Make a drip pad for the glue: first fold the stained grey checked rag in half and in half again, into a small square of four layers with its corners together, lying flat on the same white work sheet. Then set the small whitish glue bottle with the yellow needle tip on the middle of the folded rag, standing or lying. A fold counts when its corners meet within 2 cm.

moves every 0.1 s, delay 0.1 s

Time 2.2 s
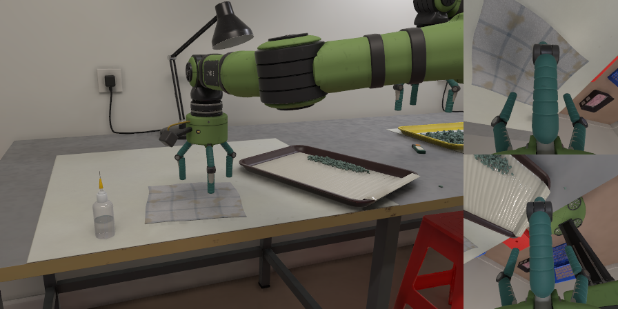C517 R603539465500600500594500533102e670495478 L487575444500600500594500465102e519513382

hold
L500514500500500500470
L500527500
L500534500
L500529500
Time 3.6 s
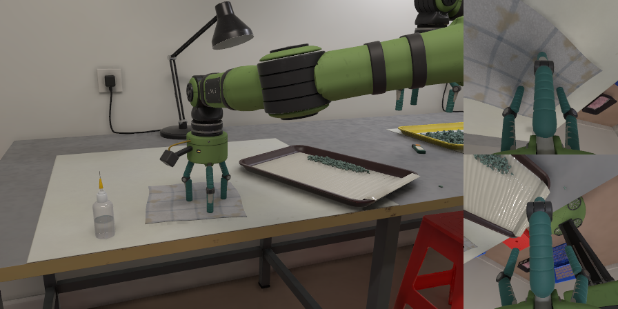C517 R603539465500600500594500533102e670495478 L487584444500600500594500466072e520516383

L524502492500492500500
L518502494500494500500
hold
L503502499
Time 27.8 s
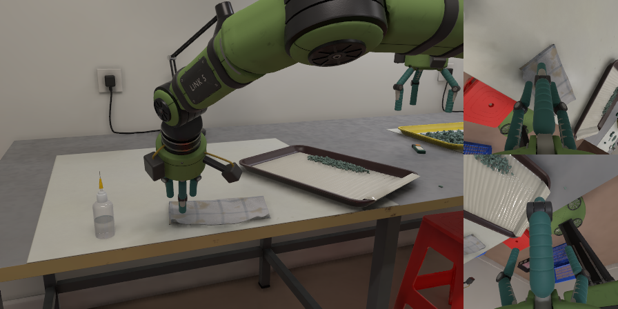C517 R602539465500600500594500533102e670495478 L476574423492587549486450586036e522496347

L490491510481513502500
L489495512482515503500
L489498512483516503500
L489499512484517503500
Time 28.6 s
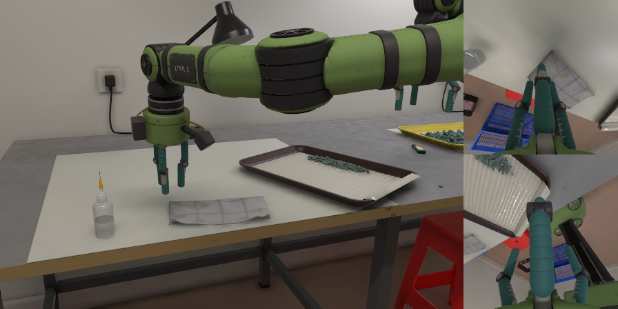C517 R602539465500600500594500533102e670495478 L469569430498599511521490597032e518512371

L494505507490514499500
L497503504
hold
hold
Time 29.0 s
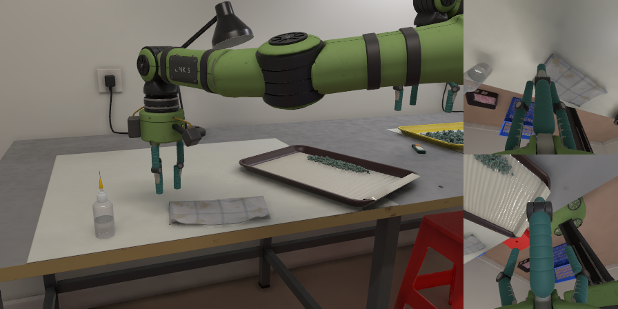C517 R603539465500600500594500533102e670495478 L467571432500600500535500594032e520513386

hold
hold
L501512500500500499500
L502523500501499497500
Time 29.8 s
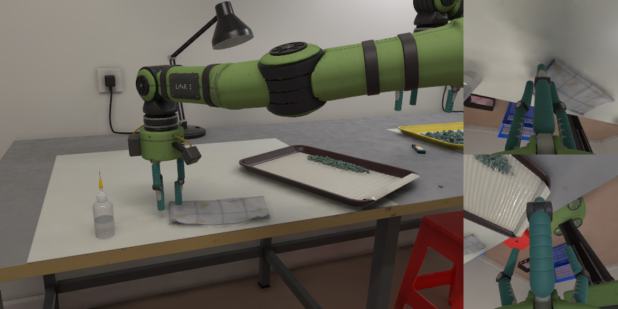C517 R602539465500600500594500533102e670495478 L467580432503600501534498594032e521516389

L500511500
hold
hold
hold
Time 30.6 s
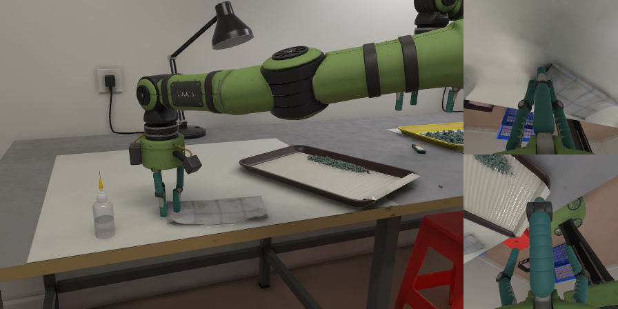C517 R603539465500600500594500533102e670495478 L468583433504600501534498594022e522518392

hold
hold
L499500500
L499490500499500503500
L500478500498500506500
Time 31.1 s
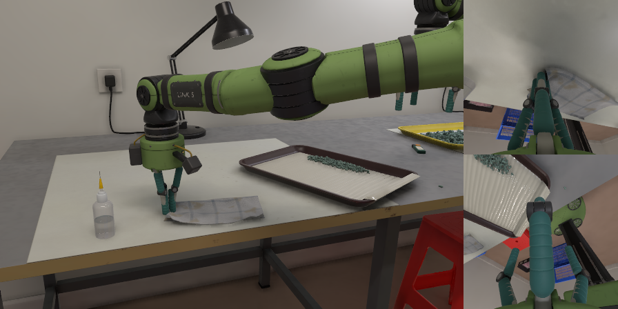C517 R603539465500600500594500533102e670495478 L468584432503600501534498594004e522518392

L502464500498500511500
L504456500498500514500
L507452500497500517500
L511455502496500518500
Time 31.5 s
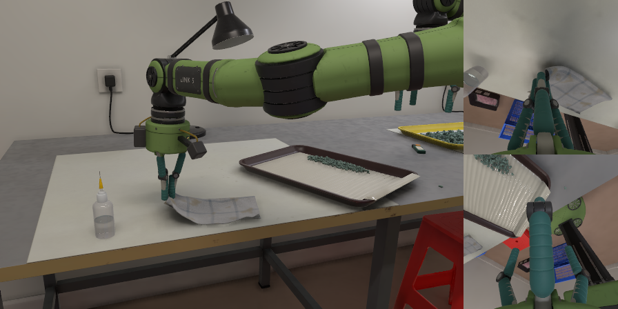C517 R602539465500600500594500533102e670495478 L468576433495600499534502594004e519515382

L518468504496500520500
L527485505496500521500
L537501506496500520500
L543511507497500519500
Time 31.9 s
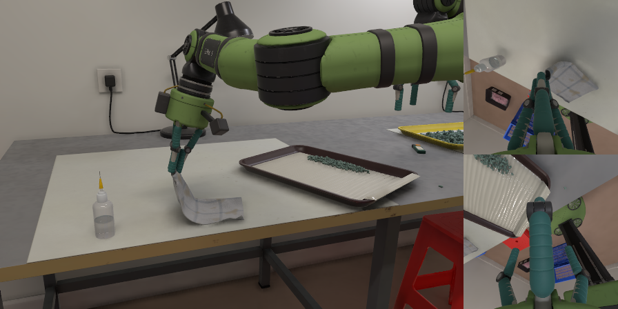C517 R603539465500600500594500533102e670495478 L473562433470595495532515594004e518511372

L544520508497500517500
L540525508498500516500e502511507
L527521506498500511500
hold
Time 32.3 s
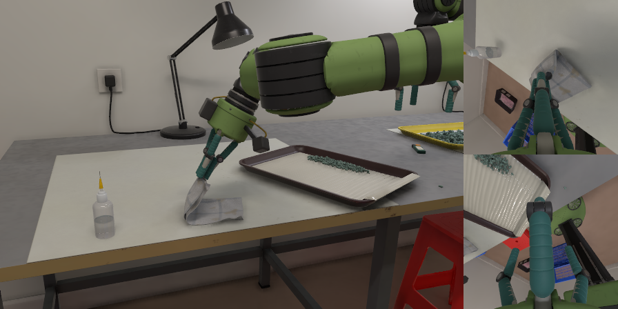C517 R603539465500600500594500533102e670495478 L487567436450586491527525593004e518513371

hold
hold
hold
L501500500
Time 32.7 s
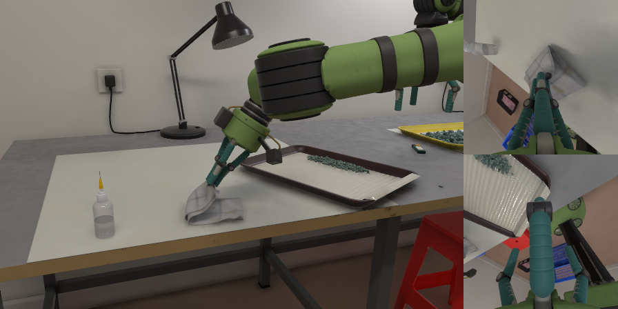C517 R602539465500600500594500533102e670495478 L491570437446584491526527593004e519514372

hold
hold
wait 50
L510507500499503505500
L520514499499506510500
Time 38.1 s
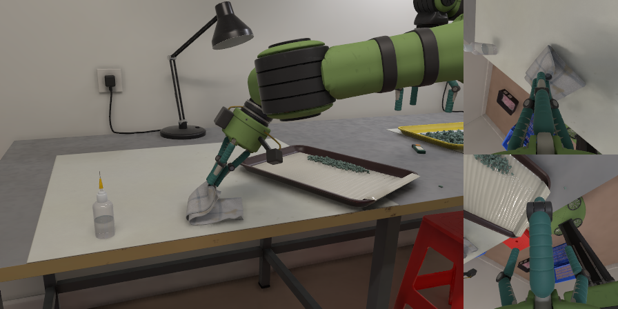C517 R602539465500600500594500533102e670495478 L491570437446584491526527593004e519514372

L527519499498509513500
L527518500499508513500
L523516500499507511500
L520514500499506509500
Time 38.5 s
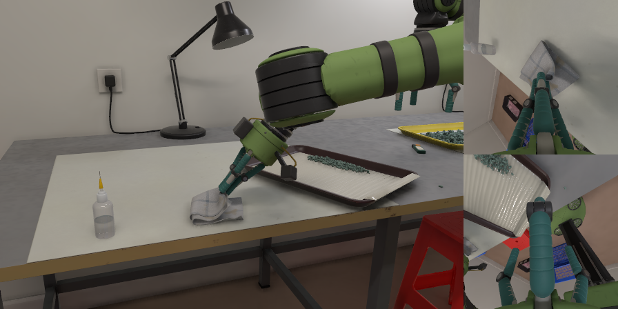C517 R603539465500600500594500533102e670495478 L498575436436576494530532590004e519518373

L513509499
hold
hold
L500500500
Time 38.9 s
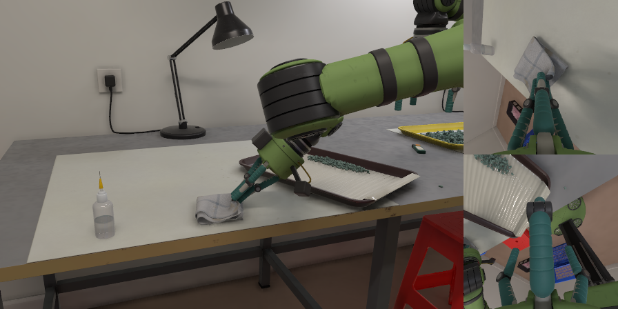C517 R602539465500600500594500533102e670495478 L503579436430571497532535588004e520521374

hold
hold
hold
hold
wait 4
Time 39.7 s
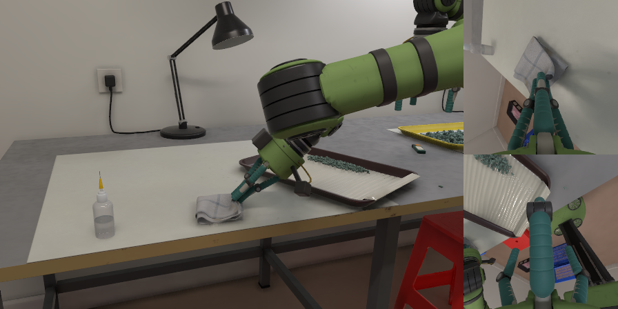C517 R603539465500600500594500533102e670495478 L503579436430571497532535588004e520521374

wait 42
L501497500500500501516
L501494500500500501536
L501488500
L501484500500500499521
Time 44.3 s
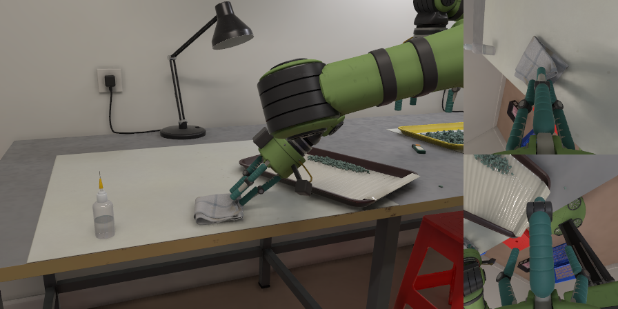C517 R602539465500600500594500533102e670495478 L504578436429570497532535588033e520521374

L506479500500500494500
L512476501500500489500
L511475501501500485500
L507476501501500483500
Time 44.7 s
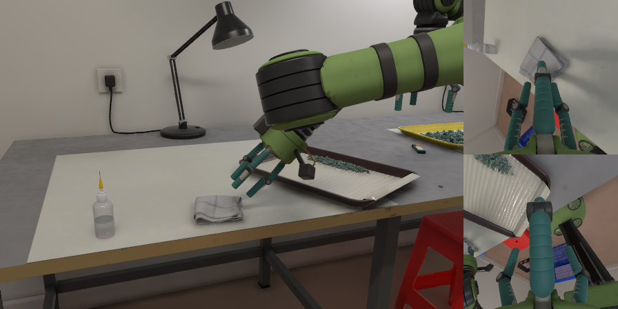C517 R602539465500600500594500533102e670495478 L506571436435576497534533588042e519518373

L501479500501500482500
L500481500501500482500
L499487500500500487500
hold
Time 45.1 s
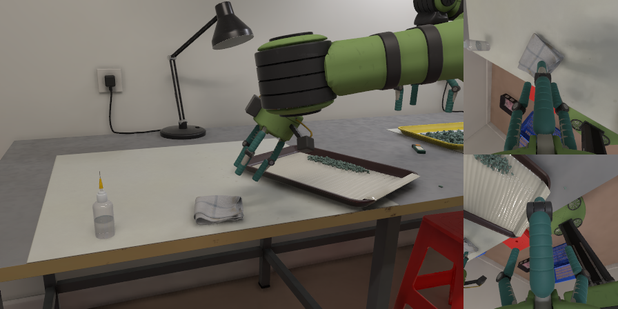C517 R602539465500600500594500533102e670495478 L507563436451587498540524588042e518513370

hold
L500500500
hold
hold
L488498491501503503508
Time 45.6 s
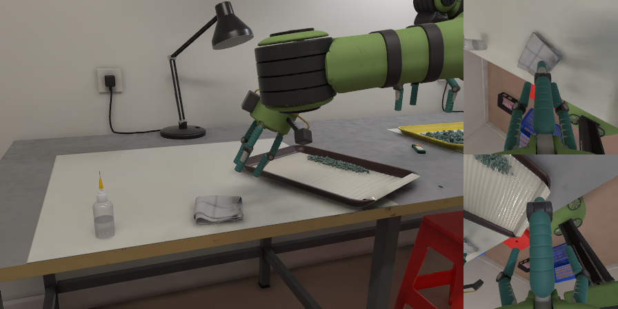C517 R602539465500600500594500533102e670495478 L507562436454589498541523588042e518511369

L475496483501506507514
L462494474501508510500
L457494471501509511504
L453495468501509512500
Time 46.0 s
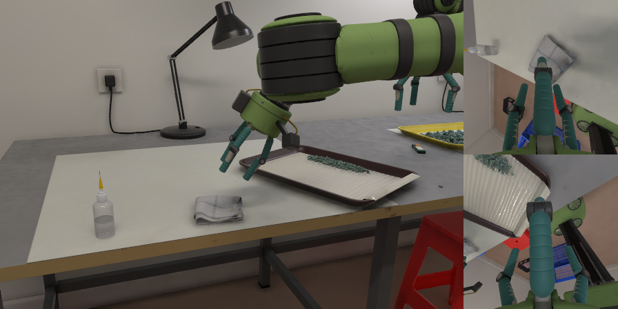C517 R603539465500600500594500533102e670495478 L498561431448585502545526586059e518508362

L451496466501510512500
L449499464501510512500e512470459
L448500464501509511500e513475464
L449503465502508510500
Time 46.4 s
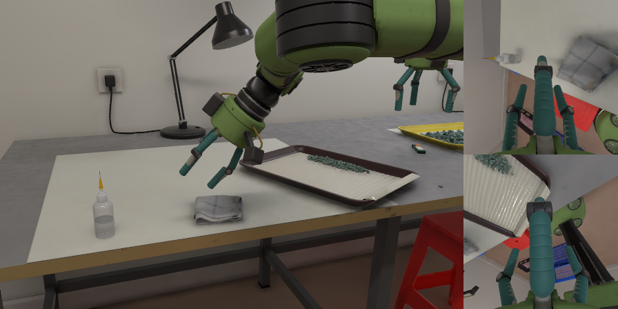C517 R603539465500600500594500533102e670495478 L482560420437577509550531581061e521498349

L451504466501507509500
L454506468501506508500
L459506471501505506500
L472505479501503504500
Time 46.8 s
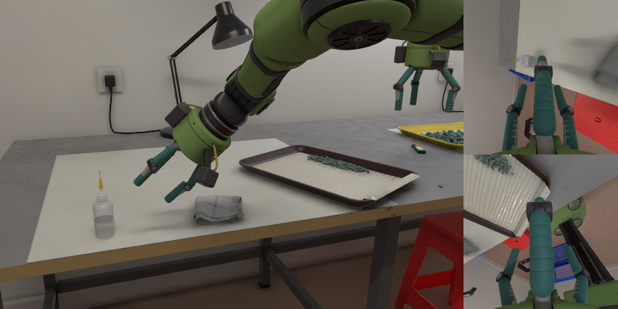C517 R603539465500600500594500533102e670495478 L465562408431570516553535577061e525492340

L486503489500502502500
hold
L500500500
hold
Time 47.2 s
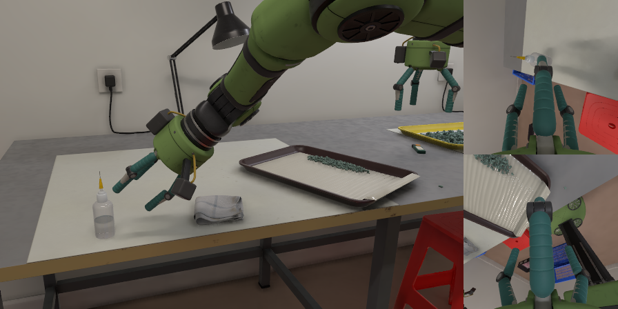C517 R603539465500600500594500533102e670495478 L460563404429568518554537576061e526490339

hold
hold
hold
L500500501
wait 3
L490510503
L480520505
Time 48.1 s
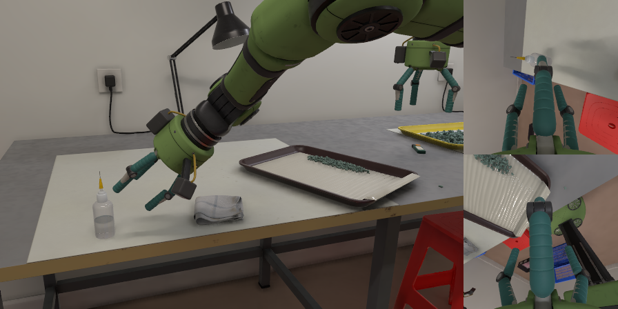C517 R602539465500600500594500533102e670495478 L460563405429568517554537576061e526490339

L472529507
L470529508
L474525507
L479519505
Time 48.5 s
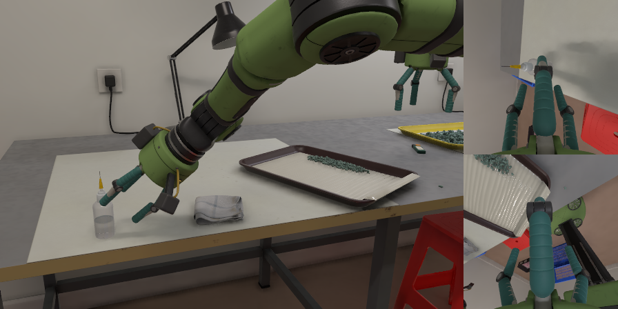C517 R602539465500600500594500533102e670495478 L452570407429569517554537576061e523496344

L487512503
hold
hold
hold
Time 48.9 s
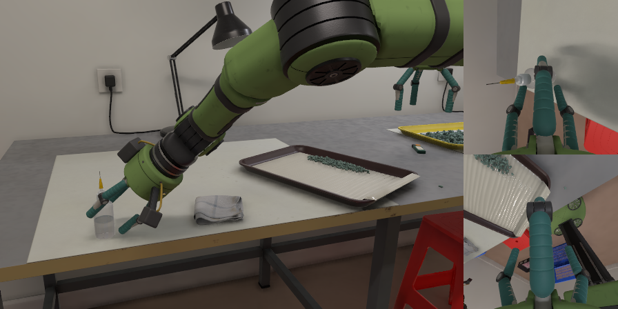C517 R602539465500600500594500533102e670495478 L447575408429568517554537576061e521500349

hold
hold
hold
L500500499
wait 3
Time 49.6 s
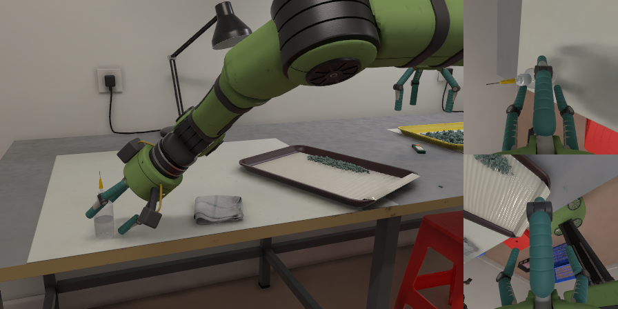C517 R603539465500600500594500533102e670495478 L447576408429568517554537576061e521500348

L500500500500500500474
hold
hold
hold
hold
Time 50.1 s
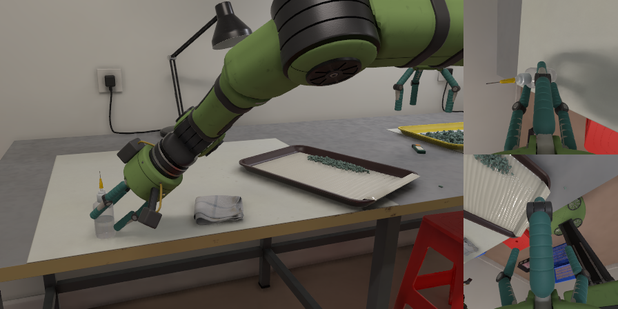C517 R603539465500600500594500533102e670495478 L447576408429568517554537576040e521500348

hold
L500498500500500500493
L502490501
L506480503500500500504
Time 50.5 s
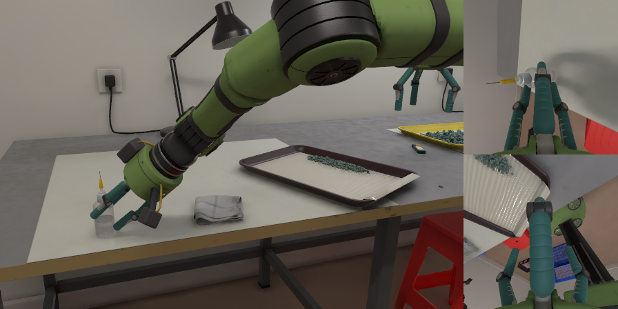C517 R603539465500600500594500533102e670495478 L447576408429568517554537576039e521500348

L515472508
L526469513
L536473519
L544478523
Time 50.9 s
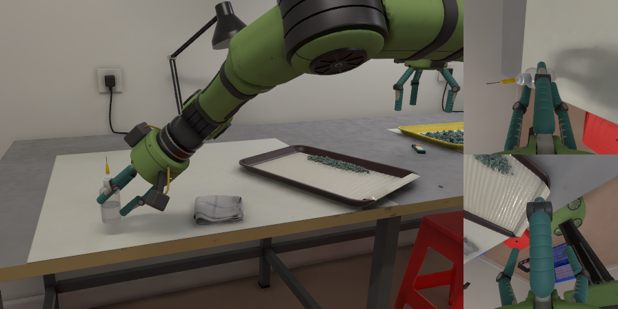C517 R602539465500600500594500533102e670495478 L451568410429568517554537576039e522497346

L550487527
L555494529
L557500531
L558503530
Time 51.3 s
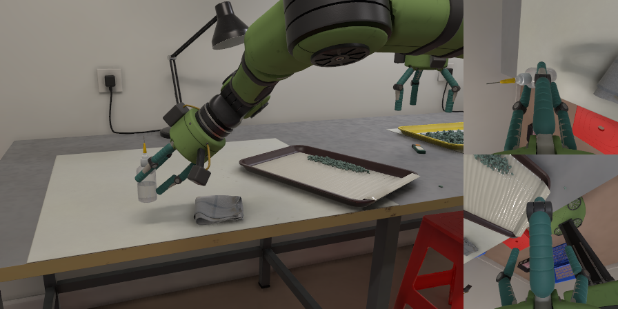C517 R603539465500600500594500533102e670495478 L467562418429568517554537576039e522496345

L556505530
L554507528
L548509525
L540510521
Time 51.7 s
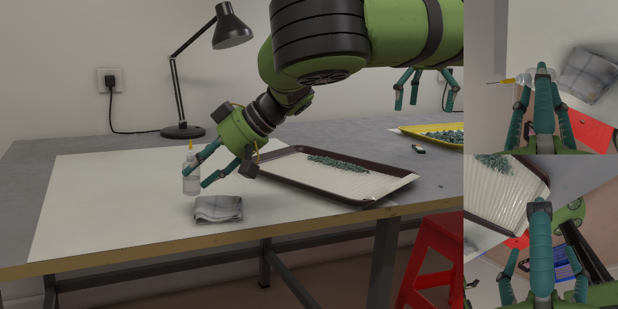C517 R603539465500600500594500533102e670495478 L486563428429568517554537576039e520502352

L526508514
hold
hold
hold
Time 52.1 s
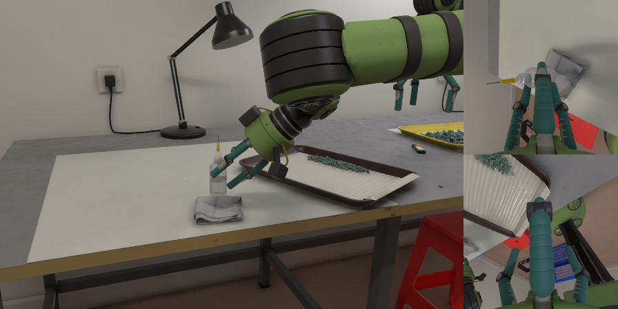C517 R602539465500600500594500533102e670495478 L496566433429568517554537576039e519508359

hold
L500510500
L500520500
L500526500
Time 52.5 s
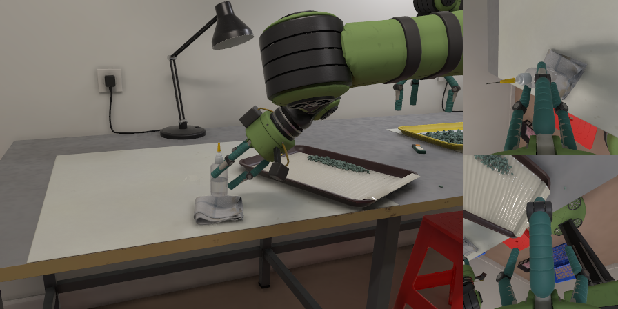C517 R603539465500600500594500533102e670495478 L496566434429568517554537576039e519508359

L499522500
L500514500
hold
hold
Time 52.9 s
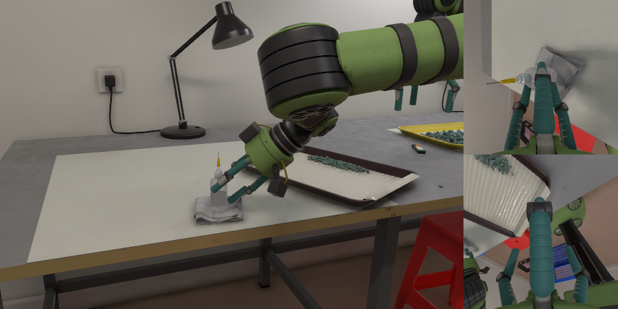C517 R602539465500600500594500533102e670495478 L496574434429568517554537576039e519511360

hold
L500500500500500500519
hold
hold
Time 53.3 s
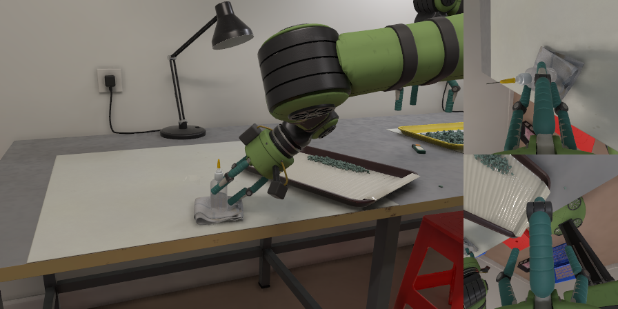C517 R603539465500600500594500533102e670495478 L496574433429568517554537576040e519511360

hold
L501499499
L506492498
L512483497
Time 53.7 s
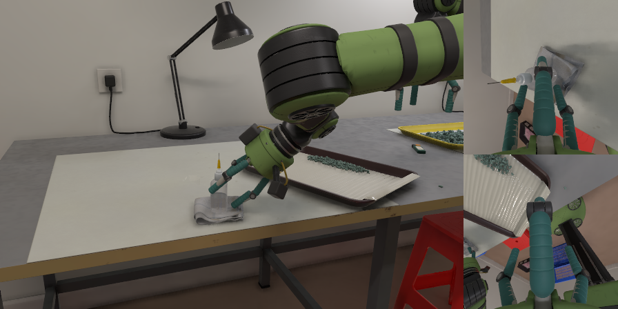C517 R603539465500600500594500533102e670495478 L496574433429568517554537576059e519511360

L516472496500500498500
L517465496499500496500
L516459496498500491500
L514455497496499486500
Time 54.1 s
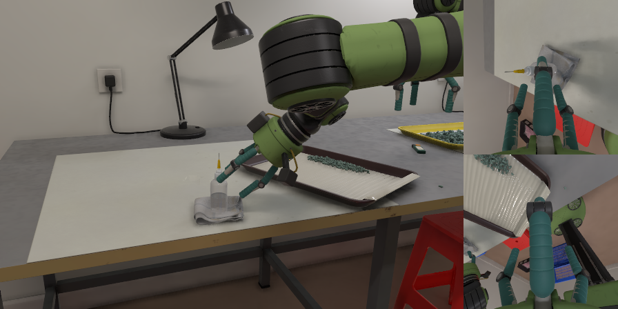C517 R603539465500600500594500533102e670495478 L501567432430570517555536576059e519508358

L512453497495499481500
L511453498495500478500
L509456498495500477500
L508461498495500478500
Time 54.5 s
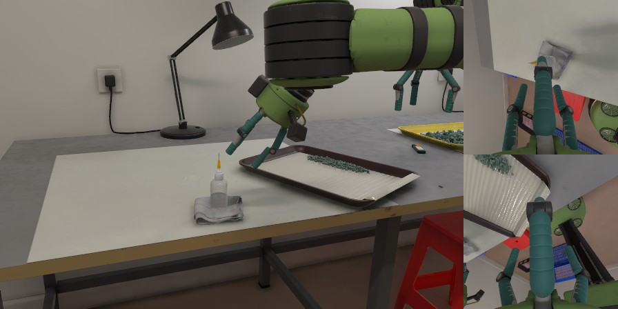C517 R603539465500600500594500533102e670495478 L505552431444582513560529575059e519503356

L505473499496500484500
hold
hold
hold
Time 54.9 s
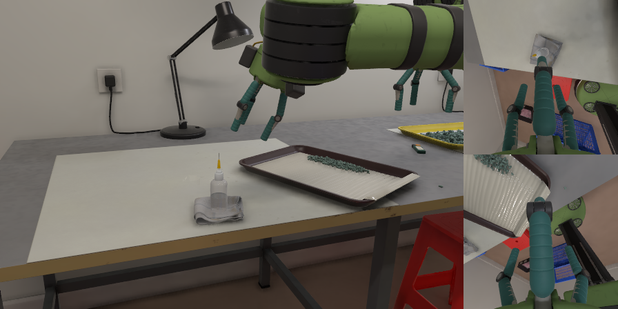C517 R602539465500600500594500533102e670495478 L507541431462592509565520573059e519501357

hold
hold
hold
hold
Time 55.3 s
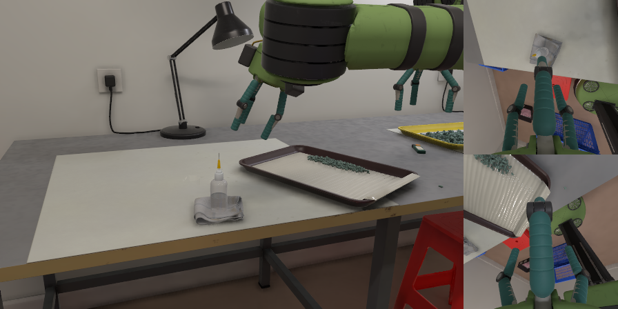C517 R603539465500600500594500533102e670495478 L507541431462592509565519573059e519502357

hold
hold
hold
hold
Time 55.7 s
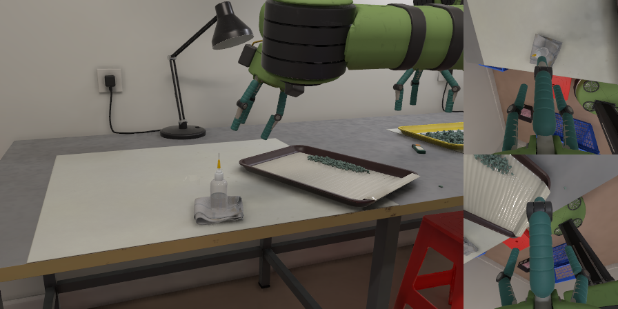C517 R603539465500600500594500533102e670495478 L507541431462592509565519573059e519502357

done
